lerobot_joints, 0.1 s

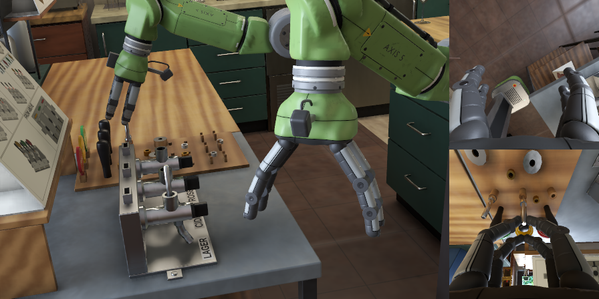R joints 8 19 23 70 149 107 48, 668 -270 123, 40 0 -92, 0 100 0, 3, tips 18 -9 147, 18 9 147, -18 5 145, -18 -6 145. L joints 21 -26 65 85 109 152 -121, 422 359 169, 11 16 -98, 84 -54 0, 126, tips 18 74 147, 18 -74 147, -18 -74 147, -18 74 147. Torso joints 808. Base. Camera 607 924 501, -13 -92 -38, -98 17 -7
{"right_j1.pos": 8.5, "right_j2.pos": 19.2, "right_j3.pos": 22.9, "right_j4.pos": 69.7, "right_j5.pos": 149.1, "right_j6.pos": 107.4, "right_j7.pos": 48.0, "right_grip.pos": 2, "right_thumb_x.pos": 18.4, "right_thumb_y.pos": -9.4, "right_thumb_z.pos": 146.6, "right_index_x.pos": 18.4, "right_index_y.pos": 9.4, "right_index_z.pos": 146.6, "right_middle_x.pos": -18.4, "right_middle_y.pos": 4.9, "right_middle_z.pos": 145.3, "right_ring_x.pos": -18.4, "right_ring_y.pos": -5.7, "right_ring_z.pos": 145.3, "left_j1.pos": 21.2, "left_j2.pos": -25.5, "left_j3.pos": 64.7, "left_j4.pos": 84.8, "left_j5.pos": 109.0, "left_j6.pos": 152.5, "left_j7.pos": -121.3, "left_grip.pos": 100, "left_thumb_x.pos": 18.4, "left_thumb_y.pos": 74.0, "left_thumb_z.pos": 146.6, "left_index_x.pos": 18.4, "left_index_y.pos": -74.1, "left_index_z.pos": 146.5, "left_middle_x.pos": -18.4, "left_middle_y.pos": -74.1, "left_middle_z.pos": 146.5, "left_ring_x.pos": -18.4, "left_ring_y.pos": 74.1, "left_ring_z.pos": 146.5, "t1.pos": 808.4, "forward.pos": 0.0, "left.pos": 0.0, "turn_left.pos": 0.0}

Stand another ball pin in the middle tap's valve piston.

{"right_j1.pos": 6.5, "right_j2.pos": 18.3, "right_j3.pos": 27.3, "right_j4.pos": 71.8, "right_j5.pos": 144.1, "right_j6.pos": 115.5, "right_j7.pos": 45.9, "right_grip.pos": 0, "right_thumb_x.pos": 18.4, "right_thumb_y.pos": -1.9, "right_thumb_z.pos": 143.1, "right_index_x.pos": 18.4, "right_index_y.pos": -2.1, "right_index_z.pos": 142.1, "right_middle_x.pos": -18.4, "right_middle_y.pos": -2.6, "right_middle_z.pos": 141.8, "right_ring_x.pos": -18.4, "right_ring_y.pos": 1.8, "right_ring_z.pos": 141.8, "left_j1.pos": 21.2, "left_j2.pos": -25.5, "left_j3.pos": 64.7, "left_j4.pos": 84.8, "left_j5.pos": 109.0, "left_j6.pos": 152.4, "left_j7.pos": -121.4, "left_grip.pos": 100, "left_thumb_x.pos": 18.4, "left_thumb_y.pos": 74.0, "left_thumb_z.pos": 146.6, "left_index_x.pos": 18.4, "left_index_y.pos": -74.1, "left_index_z.pos": 146.5, "left_middle_x.pos": -18.4, "left_middle_y.pos": -74.1, "left_middle_z.pos": 146.5, "left_ring_x.pos": -18.4, "left_ring_y.pos": 74.1, "left_ring_z.pos": 146.5, "t1.pos": 808.4, "forward.pos": 0.1, "left.pos": 0.1, "turn_left.pos": 0.0}
